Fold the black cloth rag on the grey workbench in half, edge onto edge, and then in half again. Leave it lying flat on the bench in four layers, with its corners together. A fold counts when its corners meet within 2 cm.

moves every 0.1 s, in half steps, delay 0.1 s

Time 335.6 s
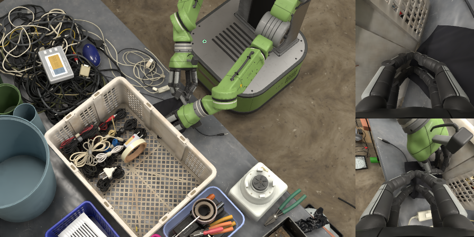C566 R506934470500551414413457475000t518495647i518505648m482507649r482493649e528900597 L487939443419556483532567567000t518503647i518493648m482494648r482504648e581903517

L500526500502500499500
L500526500505500496500
L500526500506502495500
L499524498508502494500
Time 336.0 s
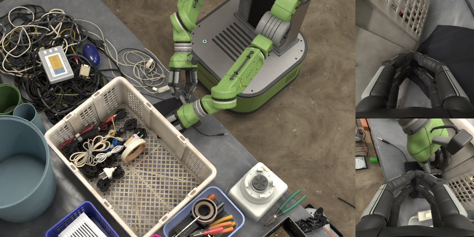C566 R506934470500551414413457475000t518495647i518505648m482507649r482493649e528900597 L487939443420557483533566567000t518503647i518493648m482493649r482502647e581903517

L499524498508502491500
L500526500508502491500
L500526500508502491500
L500526500509502493500r500476485
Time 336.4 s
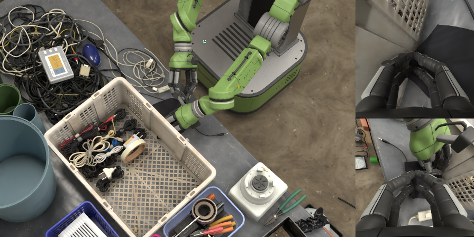C566 R506934470500551414413457475000t518495647i518505648m482507649r482493649e528900597 L487940443423562485536562570000t518503647i518493648m482493649r482502647e579901515

L500524500509502493500r500477486
L502524499509500493500m500532482r500479487
L500524497507502492500
L500524497507502492500m500533481
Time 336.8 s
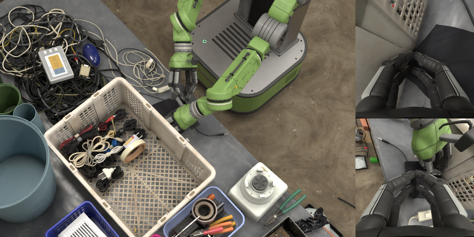C566 R506934470500551414413457475000t518495647i518505648m482507649r482493649e528900597 L487940443426566488539556573000t518503647i518493648m482490650r482498645e578900513

L500524497508502491500
L500524497508502491500
L502526499510502490500t500485493i500523489m500528485r500486493
L502526499511500491500t500489496i500516493m500522490r500492497
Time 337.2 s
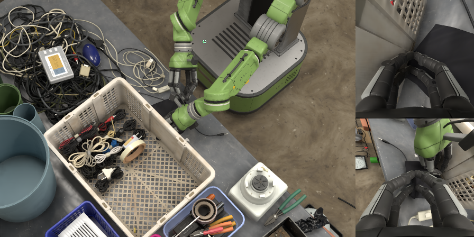C566 R506934470500551414413457475000t518495647i518505648m482507649r482493649e528900597 L487941443429570491542552575000t518503647i518493648m482490650r482497644e576898510

L502528499511500491500t500491496i500514494m500519491r500495498
L502530499511500489500t500490496i500515494m500520491r500494498
L502530499511502489500t500489495i500516493m500522490r500492497
L502530499511500489500t500488494i500518492m500523489r500491496
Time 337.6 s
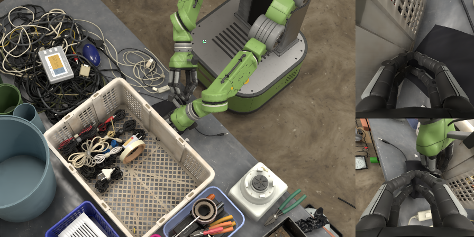C566 R506934470500551414413457475000t518495647i518505648m482507649r482493649e528900597 L487940442432573494544547577000t518504648i518493648m482489650r482498645e574896508

L503532500511500489500t500487494i500519491m500525489r500489495
L503532500t500486493i500520490m500526488r500488494
Lt500485492i500521489m500527486r500487493
Lt500484492i500523488m500529486r500486492
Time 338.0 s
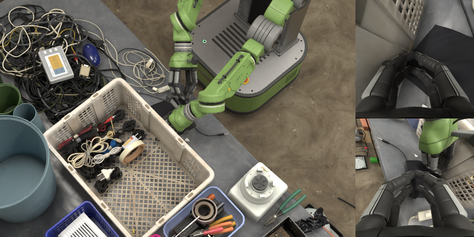C566 R506934470500551414413457475000t518495647i518505648m482507649r482493649e528900597 L487940442435576496546543578000t518504648i518493648m482489650r482498645e572894506

Lt500484491i500524487m500530484r500484491
Lt500483491i500525487m500531484r500483491
Lt500482490i500526485m500532482r500482489
Lt500481490i500527485m500534482r500481489
Li500528484m500534481r500481488
L504532502
L504530502
L505526504r500481489
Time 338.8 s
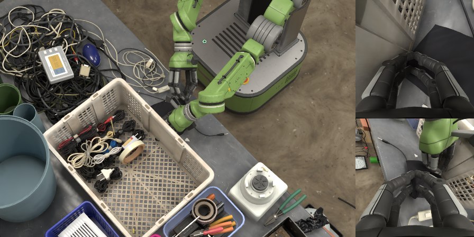C566 R506934470500551414413457475000t518495647i518505648m482507649r482493649e528900597 L486940442435576496546543578000t518503648i518493648m482489650r482497644e572894506

L508520504
L512510506506502495500
L522498508506508498500
L527486509504512499500r500482489
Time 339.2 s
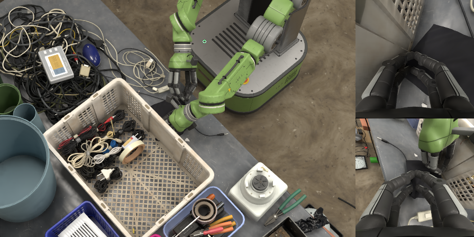C566 R506934470500551414413457475000t518495647i518505648m482507649r482493649e528900597 L488940443436577498547541578000t518503648i518493648m482489650r482497644e572894506

L530474510502514503500
L527464509499514506500
L527466509499514506500
L525468506500514503500
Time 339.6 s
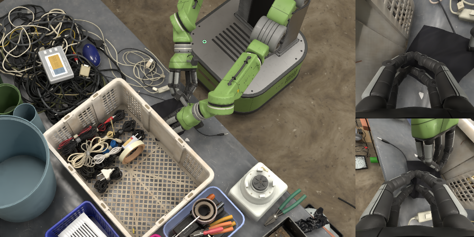C566 R506934470500551414413457475000t518495647i518505648m482507649r482493649e528900597 L494935445434575505553542573000t518503648i518493648m482489650r482497645e576894507

L519476505500512503500
L512482503500508503500t500499499i500503498m500507496r500506502
Lt500501499
L502496503500502500500r500506502
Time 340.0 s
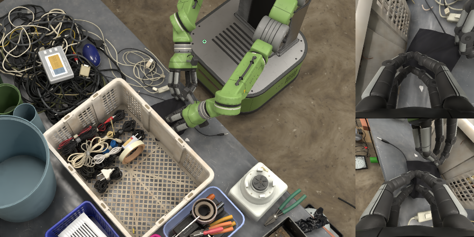C566 R506934470500551414413457475000t518495647i518505648m482507649r482493649e528900597 L497931445433574509558544569000t518504648i518492648m482489650r482500645e577892506

hold
Lt500490495i500516493m500517493r500487494
Lt500487493i500520490m500520490r500482490
hold
Lt500488494i500518491m500517491r500483491
Lt500487493i500521489m500520489r500481490
hold
hold
Lt500486493m500521489r500480489
hold
hold
Lt500487493m500520489r500480490
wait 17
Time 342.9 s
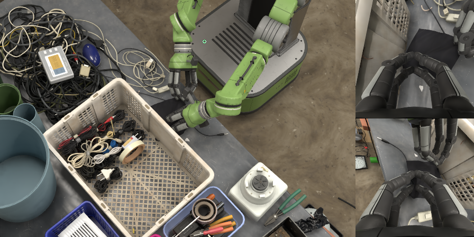C566 R506934470500551414413457475000t518495647i518505648m482507649r482493649e528900597 L497931445433574509558544569000t518504646i518494647m482494647r482505647e577892506

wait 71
R500496500499500498500 L507496502501504502500t500487494i500520490m500519490r500481490
R500494500498498497500 L514494505502510503500t500495497i500511494m500510494r500490494
R498490497494496495500 L525490506504518505500t500508499i500495498m500495498r500506498
R496486495491496495500 L533486507505524506500t500516500i500486499m500486499r500515500
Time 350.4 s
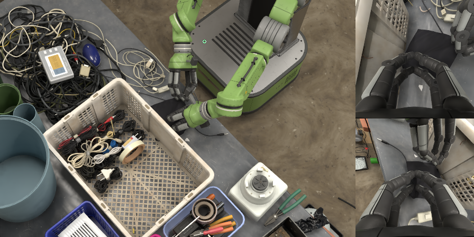C566 R506934469500551414413458475000t518495647i518505648m482507649r482493649e528900597 L499931446433573512560544567000t518505647i518494647m482494647r482505647e578892505

R495484494489496493500 L541486507506526508500i500485500m500486500r500515500
R495484494491494492500 L542486508507528509500m500488501r500512501
R495482494491494492500 L537492512508530507500
R495482494489494493500 L533500517508530507500t500501500
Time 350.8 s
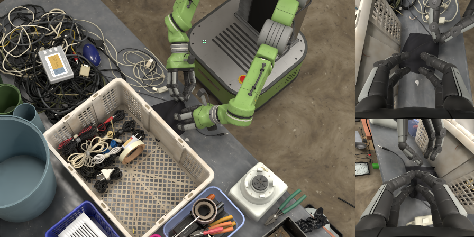C566 R505931468506545411412461474000t518495647i518505648m482507649r482493649e527901596 L506928447432569527568545558023t518520647i518481646m482481646r482519646e580889501

R494482495489496493500 L528508524508528507500
R494480492488496491500 L526518528506528508500
R495482494491496492500 L520522532506526508500
R495486494494496495500 L513522530506520505500
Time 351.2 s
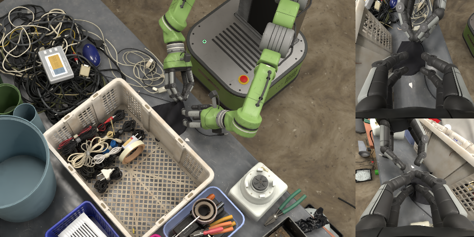C566 R504927466511538408410464474000t518495647i518505648m482507649r482493649e525901595 L513930452436564543576546545026t518521647i518479647m482479646r482521646e581887497

R496486495495498496500 L504518525504512502500
R499492498 L498514520501506502500
R500494500 L495510514
R500494500 L497506510
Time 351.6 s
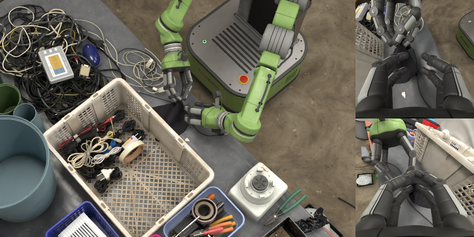C566 R504925465514535407410466474000t518495647i518505648m482507649r482493649e524902594 L514934457439560552579547539026t518521647i518479647m482479646r482521646e580888496

hold
hold
hold
L500498503
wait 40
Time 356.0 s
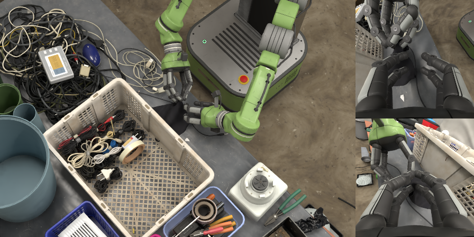C566 R503925464514534407410466474000t518495647i518505648m482507649r482493649e524901594 L514935458439560552579547539026t518521647i518479647m482479646r482521646e580889497

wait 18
L500498503501496502500
L499498506504490502500
R501496502 L499498506508482504500
L499498508511476507500
L499498508511472507500
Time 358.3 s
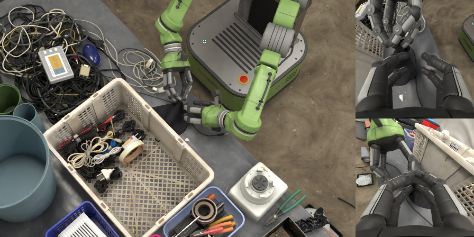C566 R503925464514534407410466474000t518495647i518505648m482507649r482493649e524901594 L513935458435558549576547545026t518521647i518479647m482479646r482521646e582890499

R500496503 L497498510511472507500
L497500510512472509500
R500496503 L495500509512472509500
L492502509511478507500
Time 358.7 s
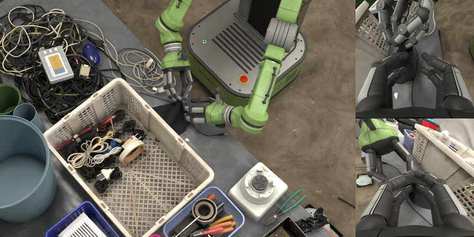C566 R504924464514534407410466474000t518495647i518505648m482507649r482493649e524901594 L512934459423551539563546563026t518521647i518479647m482479646r482521646e586895507

L489500506506484505500
L484502505505488504500
L481502505504492502500
L483502501501496502500
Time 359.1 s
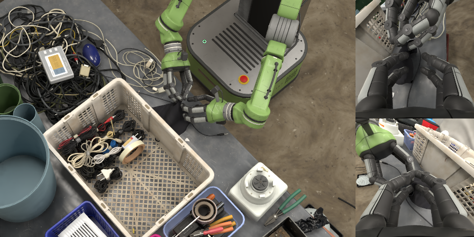C566 R504924464514534407410466474000t518495647i518505648m482507649r482493649e524901594 L510935460417546532552544573026t518521647i518479647m482479646r482521646e588897512

L484500495
L485500494500498500500
L485498491
L487498490
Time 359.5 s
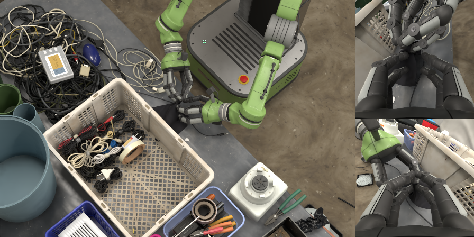C566 R504924464514534407410466474000t518495647i518505648m482507649r482493649e524901594 L506935459416545531551544574026t518521647i518479646m482479646r482521646e587898512

L487498490
L485498491
L485498491498502501500
L491498489497508500500
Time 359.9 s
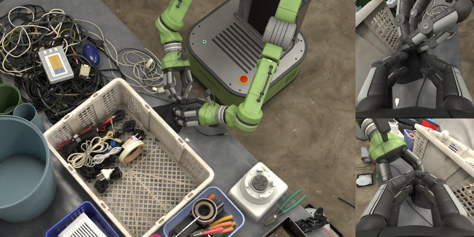C566 R504924464514534407410466474000t518495647i518505648m482507649r482493649e524901594 L503935457416545530550543575026t518521647i518479646m482479646r482521646e585897509

L497496490495514496500
L503496488492520496500
L506496488492522496500
L506494488492520496500
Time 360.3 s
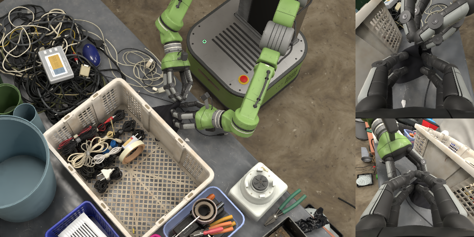C566 R504924464514534407410466474000t518495647i518505648m482507649r482493649e524901594 L502935454420547537558545568026t518521647i518479646m482479646r482521646e582894502

L507494489494520495500
L508496491494520495500
L508494491495518496500
L506496495495512496500
